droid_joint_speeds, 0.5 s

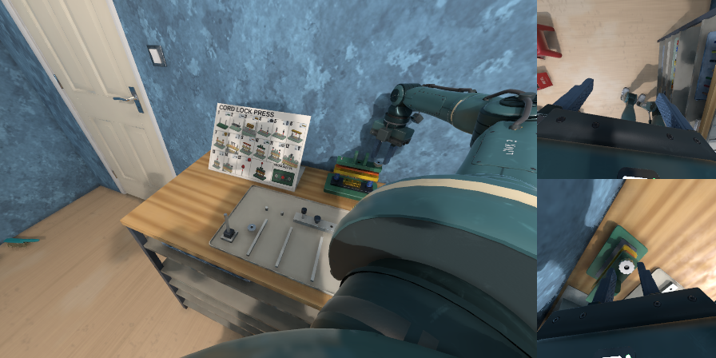R joints 22 99 -37 55 105 -83 63, 267 -744 991, 0 0 -100, -97 22 0, 37. L joints 97 75 -79 129 94 -99 63, 365 300 1076, 17 3 -98, 17 -99 0, 110. Torso joints 417. Base. Head -42 38. Camera 93 -58 1357, 58 -53 -62, -67 -74 0

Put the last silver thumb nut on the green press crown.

[0.12, 0.22, -0.22, 0.44, 0.14, 0.10, -0.23, 0.64, -0.01, 0.01, 0.00, -0.01, 0.00, 0.01, -0.02, 0.00, 0.000, 0.000, 0.000, -0.002, 0.00, 0.00]
